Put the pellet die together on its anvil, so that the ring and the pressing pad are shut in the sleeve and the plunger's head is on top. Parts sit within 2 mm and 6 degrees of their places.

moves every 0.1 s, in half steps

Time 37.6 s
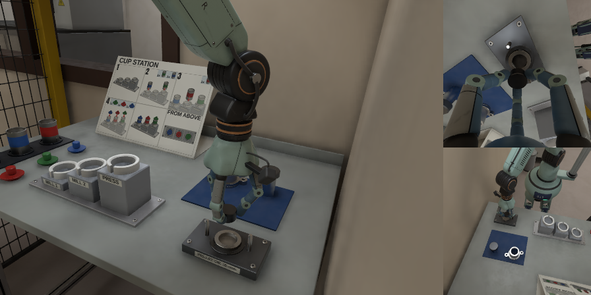C523 R506577358500600500400500492029t500478647i521512647m482511646e453454325

R505530482
R501530489
R500526496
R500520500
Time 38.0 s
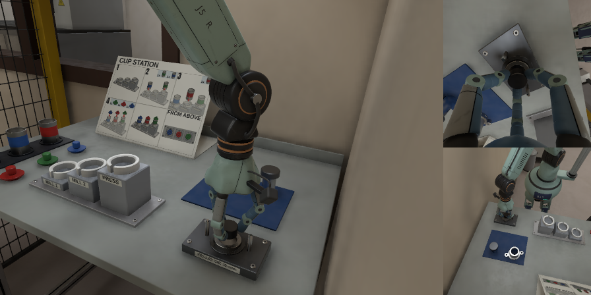C523 R507583355500600500400500492029t500478647i521512647m482511646e456457326

R500510500
R500502500
hold
hold
R499502502
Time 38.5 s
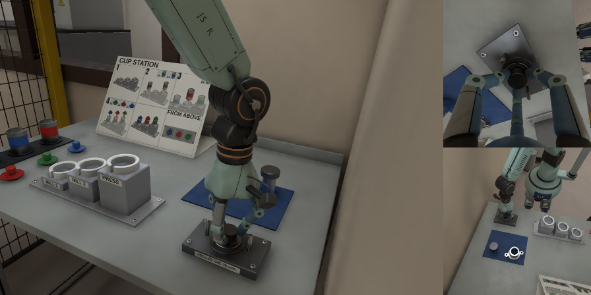C523 R507585356500600500400500492029t500478647i521512647m482511646e457457326

R499504502
R500506500
R500506500
R500506500
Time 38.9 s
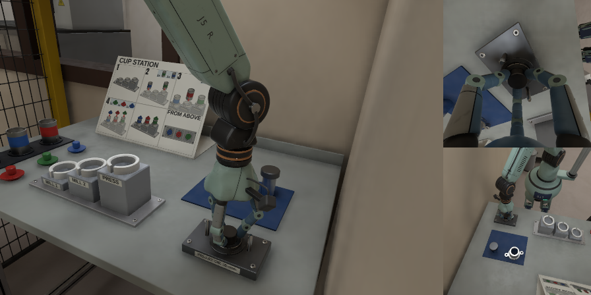C523 R507586356500600500400500492029t500478647i521512647m482511646e457458327

R500504500
R500504500
R500506500
hold
hold
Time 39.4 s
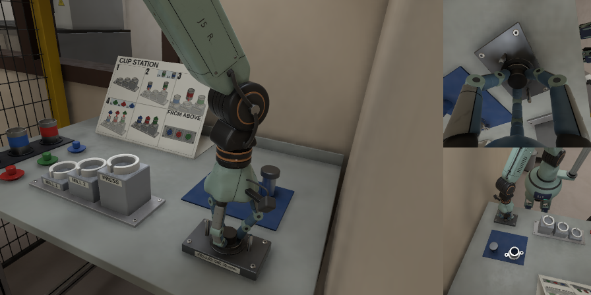C523 R507587356500600500400500492029t500478647i520512646m482511646e457458327

R500504500t500505498i495495498m505497498
R500500500t500499500i499500500m501500500
Rt500498500i502501500m498501500
R500500500t500496500i504502500m497502500
Rt500494500i506504500m494504500
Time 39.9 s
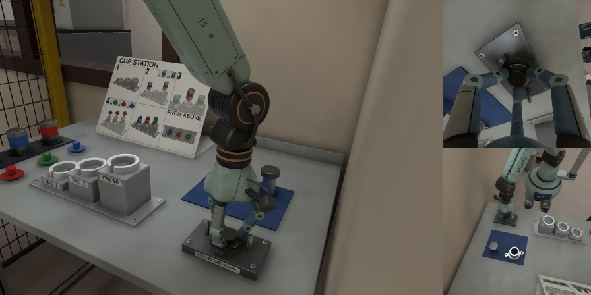C523 R507586356500600500400500492035t500474647i523513647m479512646e457458327

Ri506504500m494504500
Ri503502500m496502500
Rm498501500
R500498500t500495500i504502500m494503500
R500490500t500487500i511506500m488507500
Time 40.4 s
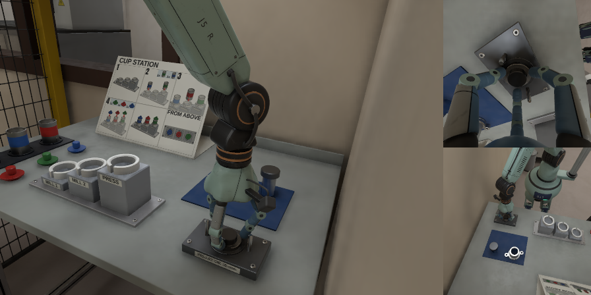C523 R507586356500600500400500492047t500468647i528516647m473516646e457458327

R500480500
R499472502
R500466504
R501462512
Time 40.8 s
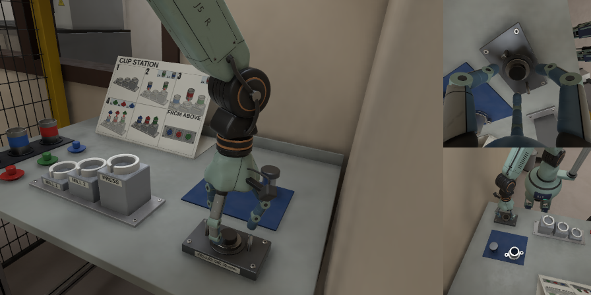C523 R507581356500600500400500492070t500457647i537522647m463522646e454455325

R500460518
R500464527
R500468538
R502476548500496500500
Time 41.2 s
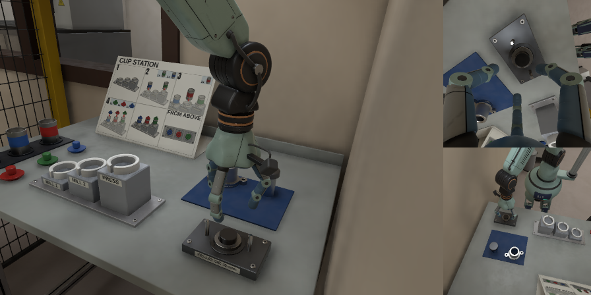C523 R507573361500600500400500492071t500457647i538522647m463522646e451454325

R502482553500492500500
R501488559500490500500
R500492561500490500500
R501496564502490501500
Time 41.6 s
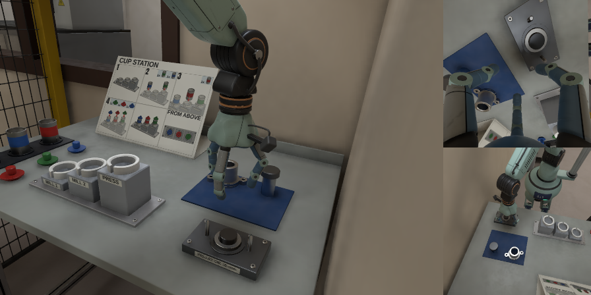C523 R507569375500600500401500485071t500457647i538522647m462522646e452456330

R501496564502488501500
R501498564500488500500
R500500561500490500500
R500502561502490501500
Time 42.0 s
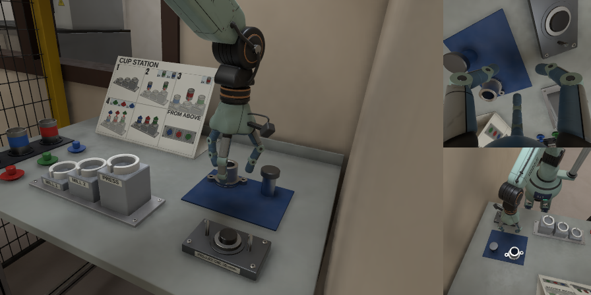C523 R507569389500600499403500477071t500457647i538522647m462522646e453462337

R501504564502488501500
R500506561501488498500
R499506558501490498500
R500506556502490501500
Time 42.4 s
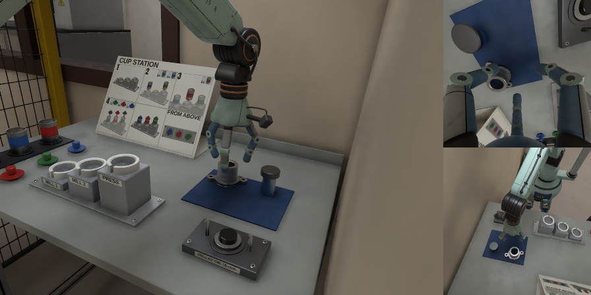C523 R507570401500600500405500469071t500457647i538522647m462522646e455469344

R500508552502490501500
R500510547500492500500
R499512545500492500500
R500514538501492498500
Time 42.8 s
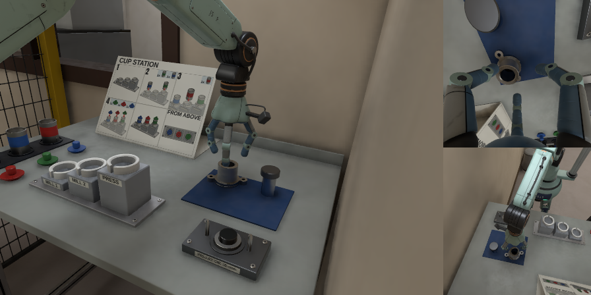C523 R507572413500600499407499462071t500457647i538522647m462522646e457477350

R501516532501494498500
R501516523502496501500
R500516513502496501500
R501510507
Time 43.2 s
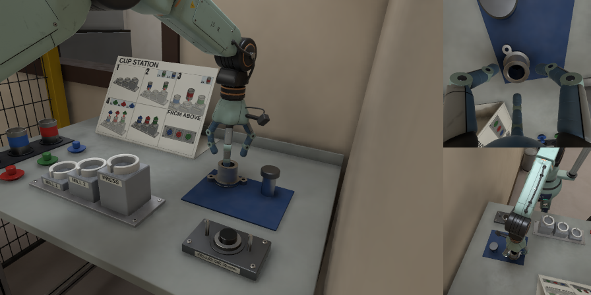C523 R507575418500600500409500458071t500457647i538522647m462522646e458482354

hold
hold
R501500498
Rt500501500
R500506500t500507499i492495499m508495499
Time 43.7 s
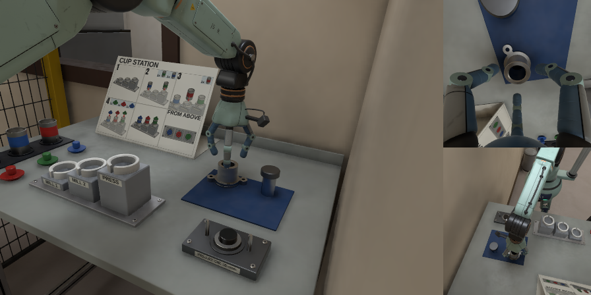C523 R507576419500600500409500458071t500457647i538522647m462522646e458482354

R500512500t500503500i497498500m503498500
R500520500t500509498i489494498m511494498
R500522500t500499500i501501500m499501500
R500524500
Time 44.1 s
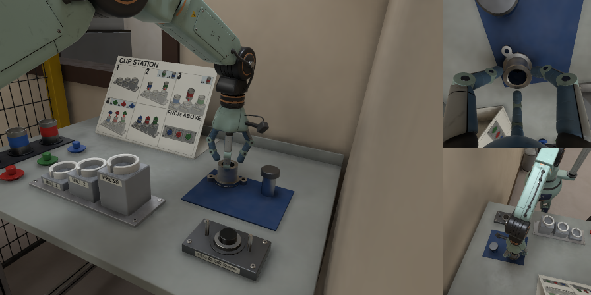C523 R507580419500600500409500458057t500463646i531518646m469518646e458484355

R500526500
R500522500m498501501
R500514500
R500508500
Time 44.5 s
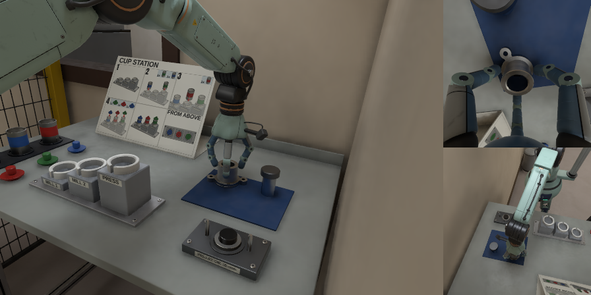C523 R507584419500600500409500458063t500460646i534520646m466520647e459486355

hold
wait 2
Rt500505500i496498500m505497500
hold
Rt500505500
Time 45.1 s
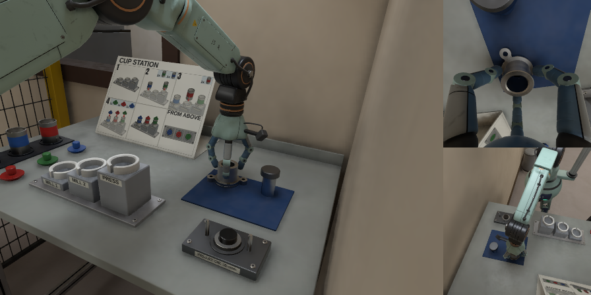C523 R507585419500600500409500458057t500464646i532519646m469518647e459486355

Rt500505500i497498500m505497500
Rt500505500i497498500
Rt500499500i497498500m505497500
Rt500505499i495497499m506496498
Rt500515495i483490494m518490492
